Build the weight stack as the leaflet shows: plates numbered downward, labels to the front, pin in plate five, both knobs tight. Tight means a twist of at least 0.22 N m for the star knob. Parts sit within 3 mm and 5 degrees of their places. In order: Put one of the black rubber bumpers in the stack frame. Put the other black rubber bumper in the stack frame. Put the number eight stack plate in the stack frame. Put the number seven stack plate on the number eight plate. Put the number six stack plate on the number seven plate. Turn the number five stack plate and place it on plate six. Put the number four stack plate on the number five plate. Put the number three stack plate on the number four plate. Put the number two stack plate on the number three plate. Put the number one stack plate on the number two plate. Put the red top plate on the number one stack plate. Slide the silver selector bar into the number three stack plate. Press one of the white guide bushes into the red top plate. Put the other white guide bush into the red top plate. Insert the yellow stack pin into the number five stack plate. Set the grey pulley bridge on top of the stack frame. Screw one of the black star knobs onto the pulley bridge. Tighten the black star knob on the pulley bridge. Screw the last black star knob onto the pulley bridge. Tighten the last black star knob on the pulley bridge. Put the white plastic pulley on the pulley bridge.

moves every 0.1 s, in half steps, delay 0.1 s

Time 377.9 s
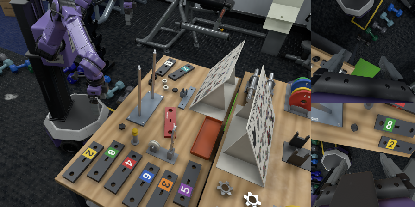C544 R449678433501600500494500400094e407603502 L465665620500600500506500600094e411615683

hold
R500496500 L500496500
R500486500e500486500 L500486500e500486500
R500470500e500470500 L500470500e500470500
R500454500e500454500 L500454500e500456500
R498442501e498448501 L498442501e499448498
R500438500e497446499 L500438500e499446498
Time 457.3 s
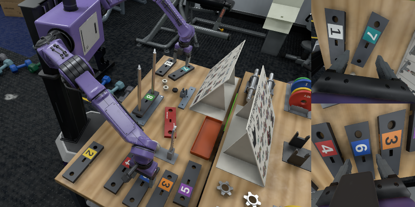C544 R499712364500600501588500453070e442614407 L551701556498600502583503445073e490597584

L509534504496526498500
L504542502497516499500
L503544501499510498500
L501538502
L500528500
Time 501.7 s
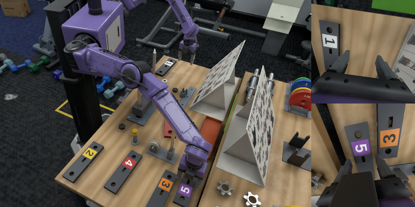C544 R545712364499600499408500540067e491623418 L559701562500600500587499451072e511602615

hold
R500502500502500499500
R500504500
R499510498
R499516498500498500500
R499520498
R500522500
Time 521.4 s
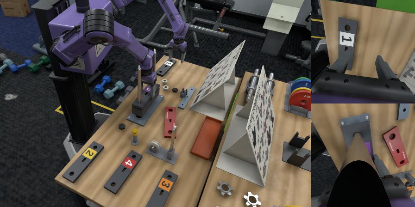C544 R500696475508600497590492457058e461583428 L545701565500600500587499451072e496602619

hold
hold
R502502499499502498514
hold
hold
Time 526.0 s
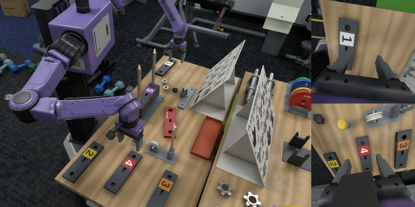C544 R485690388501600502588500453072e401640389 L545701565500600500587499451072e496603619

R481582463
R485572474
R489560481
R494544490
R498530492
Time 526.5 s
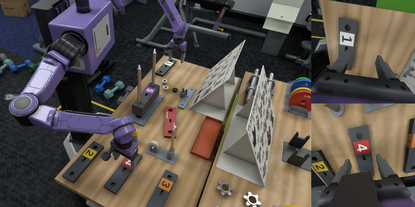C544 R480709379500600501588500452072e398645391 L545701565500600500587499451072e496603619

hold
R499506498
hold
hold
hold
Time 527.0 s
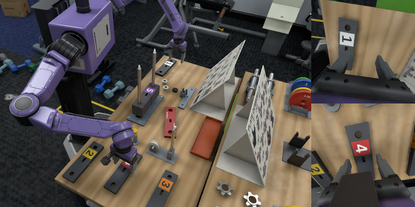C544 R480712379500600501588500452072e398645391 L545701565500600500587499451072e496603619

hold
hold
hold
R502500499
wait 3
R500502500
R501504502
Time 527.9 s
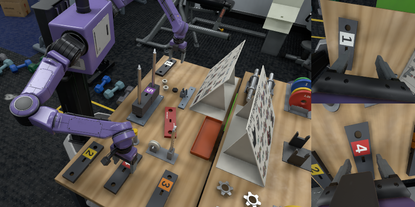C544 R480712379500600501588500452072e398645391 L545701565500600500587499451072e496603619

R499510503
R499514503
R498520501
R498524501
R500524500
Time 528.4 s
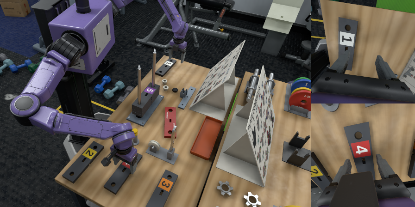C544 R480715379500600501588500452072e399644391 L545701565500600500587499451072e496603619

R500520500
R502514499
R500510500
R500506500
hold
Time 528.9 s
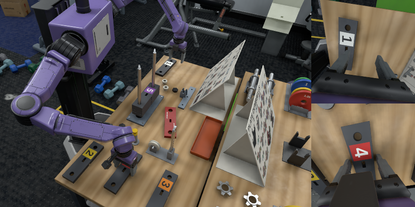C544 R480718379500600501588500452072e400644390 L545701565500600500587499451072e496603619

hold
hold
R500500500500502500460
R500500500500500500460
R500500500500500500460
R500500500500500500490
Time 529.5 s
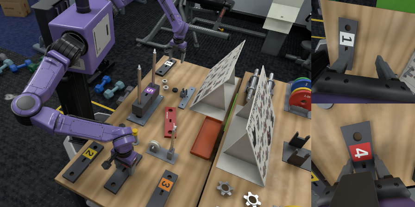C544 R480719379500600501588500452058e400644390 L545701565500600500587499451072e496603619

R500500500500500500490
R500500500500500500490
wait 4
R500494500
R500488500
R500476500
R500460500
R502440503
R504426507497498499500
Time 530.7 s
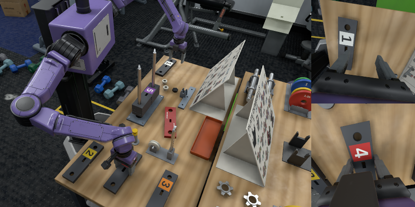C544 R480717379500600502588501452058e399644391 L545701565500600500587500451072e496603619

R506402510497496499500
R510390513
R513382518499494498500
R517380525500492500500
R522382534
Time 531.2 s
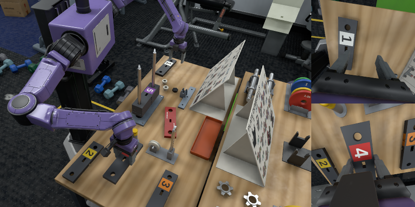C544 R481696381501600501589500454058e398642390 L545701565500600500587500451072e496603619

R530386545497494499500
R535394558
R539400568
R543402575
R545404578
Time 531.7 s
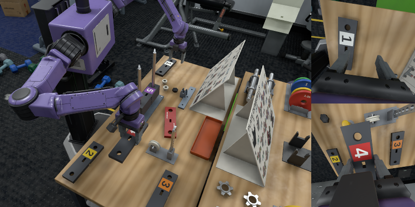C544 R488674392501600501590500456058e406629388 L545701565500600500587500451072e496603619

R546404580
R544406581e553408509
R541406580
R541406580
R541406580
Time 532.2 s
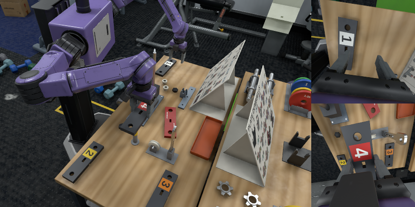C544 R497658408500600501590500457058e416614389 L545701565500600500587500451072e496602619

R542406582
R539412584
R535418586
R526432594
R514448600
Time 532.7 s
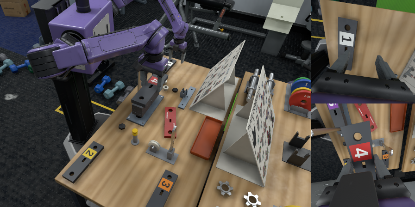C544 R505640426500600501590500457058e428595397 L545701565500600500587500451072e496602619

R502466609
R495476616
R491484618e531464542
R488486615
R486490605
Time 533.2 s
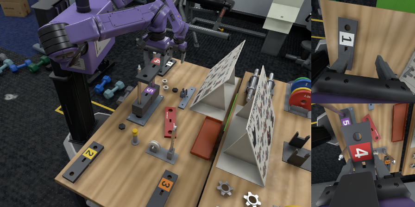C544 R507633452501600500590499457058e436583409 L545701565500600500587500451072e496602619

R483492591
R478494575
R476496560
R477496548
R478496538
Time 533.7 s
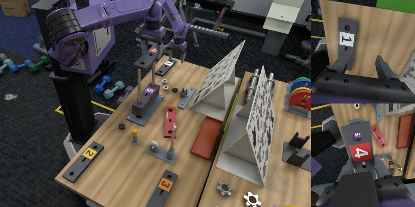C544 R503634470501600500590499457058e439577416 L545701565500600500587500451072e496602619

R482496529
R488496519
R493494511
hold
hold
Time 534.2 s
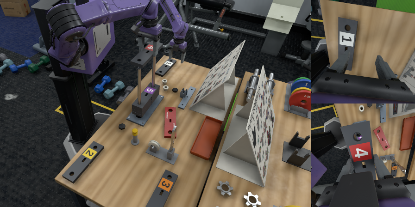C544 R500635475501600501590499457058e439576417 L545701565500600500587500451072e496602619

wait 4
R496492500
hold
hold
R498490501
hold
hold
Re491488512
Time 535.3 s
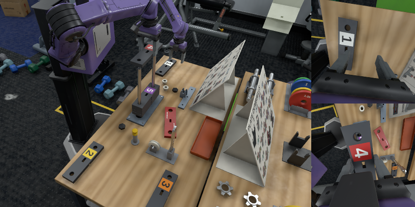C544 R500635475501600501590500457058e439576417 L545701565500600500587500451072e496602619

Re478472526
Re466458542
Re464452553
Re468460546
hold
